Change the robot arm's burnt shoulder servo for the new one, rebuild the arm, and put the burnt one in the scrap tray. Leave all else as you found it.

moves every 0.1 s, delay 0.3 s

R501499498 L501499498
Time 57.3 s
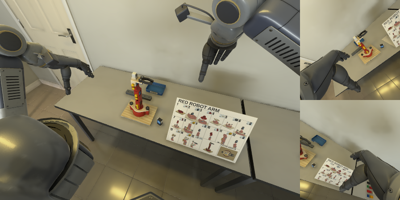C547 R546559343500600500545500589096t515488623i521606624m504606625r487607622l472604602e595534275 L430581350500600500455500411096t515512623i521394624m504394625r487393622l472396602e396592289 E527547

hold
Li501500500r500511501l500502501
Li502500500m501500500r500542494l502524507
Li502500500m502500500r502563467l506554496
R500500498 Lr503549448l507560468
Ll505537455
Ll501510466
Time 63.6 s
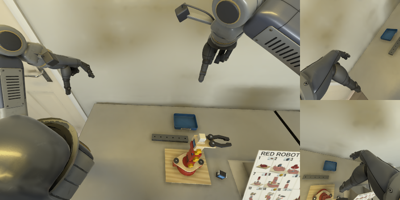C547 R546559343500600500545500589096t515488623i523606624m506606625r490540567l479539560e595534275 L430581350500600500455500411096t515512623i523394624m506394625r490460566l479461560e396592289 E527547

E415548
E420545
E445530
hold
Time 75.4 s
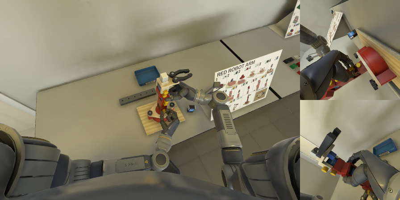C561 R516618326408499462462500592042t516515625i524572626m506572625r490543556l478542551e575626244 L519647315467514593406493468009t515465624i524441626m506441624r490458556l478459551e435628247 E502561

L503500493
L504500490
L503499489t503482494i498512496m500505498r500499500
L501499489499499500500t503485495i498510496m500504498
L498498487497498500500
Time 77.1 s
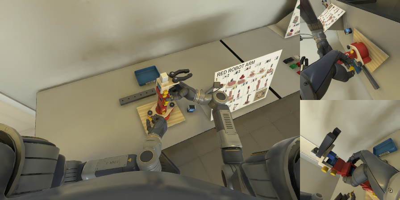C561 R516618326407499462462500593042t516515625i524572626m506572625r490543556l478542551e575626244 L499641304453558566413483453009t515465624i524441626m507441624r490457556l478458551e427627245 E502561

L489500524485495491500
L490502527485496490500
L491504531485498489500
L492505533486499488500
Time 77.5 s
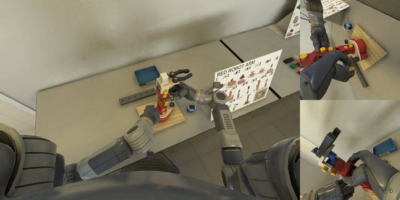C561 R516618326407499462462500593042t516515625i524572626m506572625r490543556l478542551e575626244 L492641312456578545415481450009t515465624i524441626m507441624r490457556l478458551e433628242 E502561

L493507535486500488500
L494509536486501488500
L495511537487502488500
L495512538487503488500
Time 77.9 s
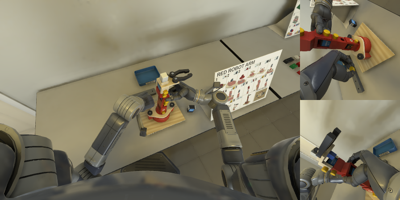C561 R516618326407499462462500593042t516515625i524572626m506572625r490543556l478542551e575626244 L488645327472593522414485452009t515465624i524441626m507441624r490457556l478458551e449630247 E502561

L494514537488505488500
L493515536489507488500
Rt501539488m499482493 L492517532490508488500
L493518528492508489500
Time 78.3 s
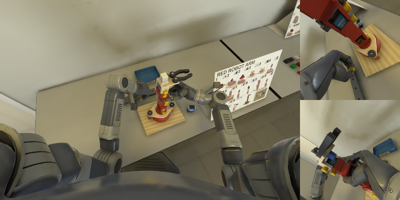C561 R516618326407499462462500593042t516515625i524572626m506572625r490543556l478542551e575626244 L487650341488599505410491458009t515465624i524441626m507441624r490457556l478458551e465626264 E502561

L494517521494506492500t504479492
L496515514496505495500
L498512507498503497500
L499508502
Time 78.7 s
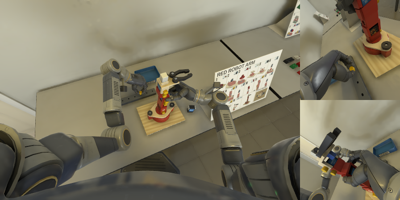C561 R516618326407499462462500593042t516515625i524572626m506572625r490543556l478542551e575626244 L485657354505599491405502469009t515465624i524441626m507441624r490457556l478458551e468618282 E502561

L499504499t504483494i497513495m499506497
Lt503486495i497511496m499504498
hold
hold
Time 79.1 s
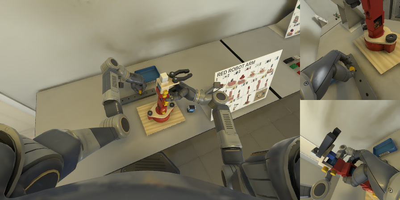C561 R516618326408499462462500592042t516515625i524572626m506572625r490543556l478542551e575626244 L484662357508599487404505472009t516465624i524441626m506441624r490457556l478458551e467617285 E502561

Lm500503499
hold
L501500499500501501500e504498501
L502501498501501501500
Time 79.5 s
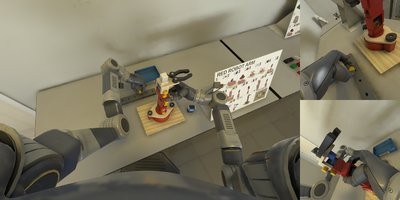C561 R516618326408499462462500592042t516515625i524572626m506572625r490543556l478542551e575626244 L484662357508599488404505472010t516466624i523441626m506441624r490457556l478458551e467617285 E502561

L502502498501500501500t503484495i498512496m500504499
L501503498501500501500i498512495
L500503499t503483494i498513495m500504498
L500504499
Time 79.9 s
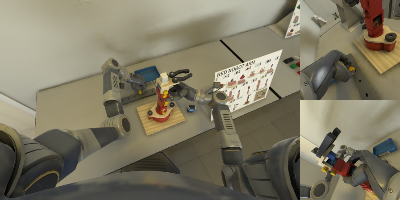C561 R516618326408499462462500592042t516515625i524572626m506572625r490543556l478542551e575626244 L485663357507599488404503473010t516466624i523440626m506441624r490457556l478458551e468617285 E502561

L500504499t502483494
L500504499
L499505500
L499505499
